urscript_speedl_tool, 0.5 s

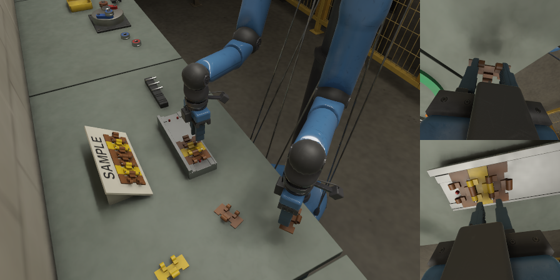R -38 713 729, 0 100 0, -46 0 89, 24. L 206 713 432, 0 100 0, 47 0 88, 43. Base. Camera 797, 0 71 70, 100 0 0

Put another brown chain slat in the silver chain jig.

speedl(in_tool([0.001, 0.000, 0.000, 0.00, 0.00, 0.00]), a=5) # right
rq_move(191) # right
speedl(in_tool([0.000, -0.001, 0.000, 0.00, 0.00, 0.00]), a=5) # left
rq_move(167) # left
set_base([0.065, 0.031, 0.005])
